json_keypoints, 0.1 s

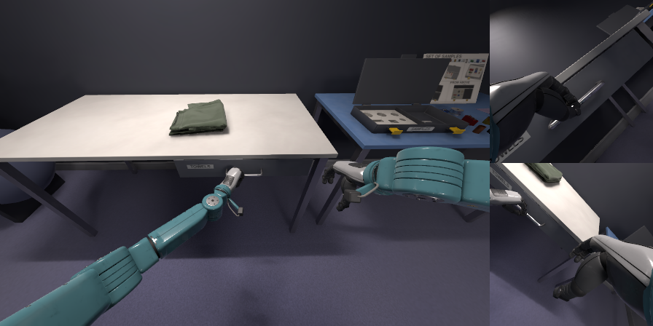R 485 -243 883, 5 0 -100, 100 3 5, 72, tips 15 3 125, 21 90 125, 4 90 125. L 698 17 714, 65 -27 -71, -68 21 -71, 0, tips 15 -39 125, 21 -49 125, 5 -43 121. Base. Head 0 42. Camera 205 0 1243, 74 0 -67, 0 -100 0
{"right": {"points": [478.1, -243.8, 1002.4, 438.7, -244.6, 880.1, 530.3, -242.2, 885.0], "thumb": [14.8, 3.3, 124.5], "index": [21.3, 90.3, 125.5], "middle": [3.6, 90.0, 125.0]}, "left": {"points": [619.4, 50.0, 798.2, 691.2, 19.5, 706.5, 704.7, 15.2, 720.6], "thumb": [15.3, -39.1, 124.7], "index": [21.5, -49.1, 124.7], "middle": [4.6, -43.0, 121.0]}, "base": [0.0, 0.0, 0.000], "head": [0.001, 0.734]}

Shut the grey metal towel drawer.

{"right": {"points": [479.3, -243.7, 1001.9, 439.7, -244.5, 879.6, 531.4, -242.0, 884.4], "thumb": [14.8, 3.7, 124.5], "index": [20.6, 90.6, 125.4], "middle": [3.6, 90.2, 125.0]}, "left": {"points": [617.9, 52.7, 797.4, 689.6, 22.5, 705.5, 703.2, 18.3, 719.6], "thumb": [15.3, -41.6, 123.7], "index": [21.0, -49.6, 124.7], "middle": [3.6, -51.0, 125.0]}}
